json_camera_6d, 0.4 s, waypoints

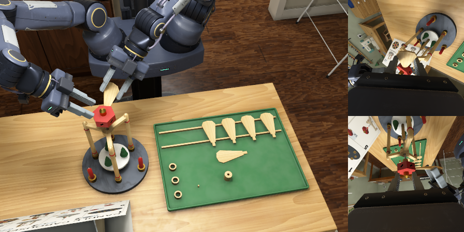R -227 -21 976, 70 40 59, -4 -80 59, 33. L -181 -72 1057, -53 82 22, 81 41 41, 44. Base. Camera 1082, 1 -60 -80
{"right": {"position": [-0.227, -0.021, 0.976], "rotation": [-0.710, 0.439, 0.551, -0.037, -0.804, 0.593], "gripper": 0.033}, "left": {"position": [-0.181, -0.072, 1.057], "rotation": [-0.247, -0.398, 0.883, 0.814, 0.410, 0.412], "gripper": 0.044}, "base": [0.000, 0.000, 0.000]}

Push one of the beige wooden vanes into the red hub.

{"right": {"position": [-0.196, -0.018, 0.984], "rotation": [-0.708, 0.441, 0.551, -0.037, -0.803, 0.595], "gripper": 0.033}, "left": {"position": [-0.182, -0.072, 1.057], "rotation": [-0.247, -0.398, 0.883, 0.814, 0.410, 0.412], "gripper": 0.034}, "base": [0.000, 0.000, 0.000]}
